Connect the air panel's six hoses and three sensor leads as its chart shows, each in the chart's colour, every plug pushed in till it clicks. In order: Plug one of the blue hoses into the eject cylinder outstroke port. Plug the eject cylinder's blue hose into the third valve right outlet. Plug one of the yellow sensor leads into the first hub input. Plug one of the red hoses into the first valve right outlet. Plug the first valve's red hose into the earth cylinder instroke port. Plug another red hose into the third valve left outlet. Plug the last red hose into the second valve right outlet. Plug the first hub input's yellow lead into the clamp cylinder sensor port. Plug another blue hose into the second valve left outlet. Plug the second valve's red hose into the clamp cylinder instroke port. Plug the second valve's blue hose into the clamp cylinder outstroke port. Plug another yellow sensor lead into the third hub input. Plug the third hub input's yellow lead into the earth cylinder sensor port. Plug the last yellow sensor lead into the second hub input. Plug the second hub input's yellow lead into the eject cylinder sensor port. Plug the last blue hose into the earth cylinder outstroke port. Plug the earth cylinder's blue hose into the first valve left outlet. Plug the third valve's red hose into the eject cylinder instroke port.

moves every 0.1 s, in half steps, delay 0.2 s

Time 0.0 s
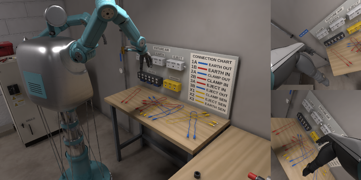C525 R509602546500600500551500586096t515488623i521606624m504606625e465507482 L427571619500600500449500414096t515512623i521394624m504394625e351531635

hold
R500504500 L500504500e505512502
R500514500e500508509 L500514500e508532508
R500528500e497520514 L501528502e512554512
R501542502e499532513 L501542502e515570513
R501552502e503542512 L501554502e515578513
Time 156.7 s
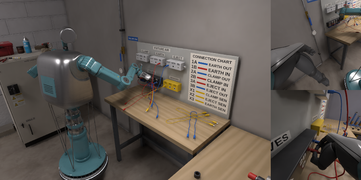C525 R526673657546582534562499421000t518536606i518557609m506545563e466645592 L321646716521591464413500450096t515512623i521394624m504394625e248637676

Rt502522485i505478483
Rt503524483i506476481
Rt501513493i503486492
R499500498t500499500i500499500
R500500500i500501500
R500500500t500498500i500502500
Rt500498499i500502499
Rt500497500i500502500
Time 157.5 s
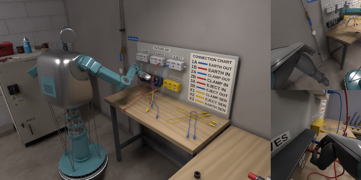C525 R526673657546582534561499421003t518534606i518558609m506545563e465645592 L321646716521591464413500450096t515512623i521394624m504394625e248637676

R500500500t500494501i499506499m500499504
Rt500497500i500505499m500498507
Rt500499500i500503499m500499508
R497496499t500499500i500503500m500500506
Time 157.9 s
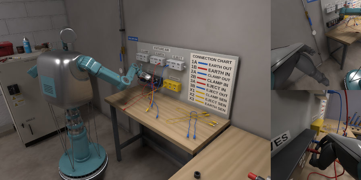C525 R526673657546582534561499421010t518529607i518563608m506544566e465645592 L321646716521591464413500450096t515512623i521394624m504394625e248637676

R496490495m500500505
R492484492
R490478491e510492487
R486466489
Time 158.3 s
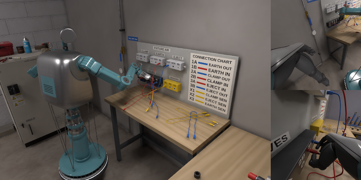C525 R525671656546582534561499421012t518528607i518566608m506543573e466645591 L321646716521591464413500450096t515512623i521394624m504394625e248637676

R485456487
R485444485
R484440488
R486446489
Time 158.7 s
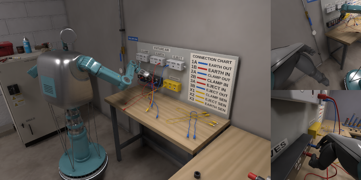C525 R522662653546582534561498421012t518528607i518566608m506543574e468643589 L321646716521591464413500450096t515512623i521394624m504394625e248637676

R490456491
R491454500502498499500e533448490
R491450500e560392472
R490444487498500501500e561362465
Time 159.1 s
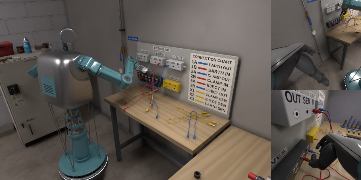C525 R519651652546582535562499422012t518528607i518566608m506543574e472638588 L321646716521591464413500450096t515512623i521394624m504394625e248637676

R489438479e543368473
R486428482499502503500e527380482
R485422485e516394482
R485424485e507408486
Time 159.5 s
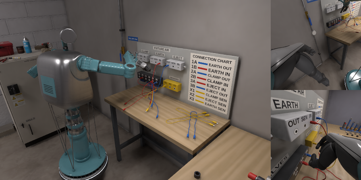C525 R517638649547582534562498421012t518528607i518566608m506543574e481611582 L321646716521591464413500450096t515512623i521394624m504394625e248637676

R485430485499496503500e501420482
R486442482497492503500e499444477
R488458481495486504500
R488478483492480506500
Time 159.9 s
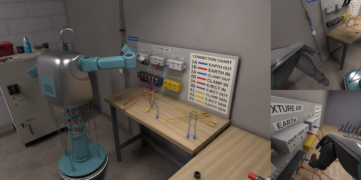C525 R513624646545582535564498423012t518528607i518566608m506543574e482595578 L321646716521591463413500450096t515512623i521394624m504394625e248637676

R490494482490476507500
R491508480488470507500
R492518482488466507500
R492524482486466508500
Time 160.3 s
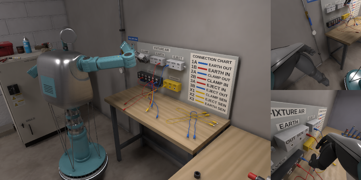C525 R511622642535587536576496435012t518528607i518566608m506543574e481594571 L321646716521591464413500450096t515512623i521394624m504394625e248637676

R491526480485466506500
R491524480485466506500
R491524480485464505500
R489524481484464503500
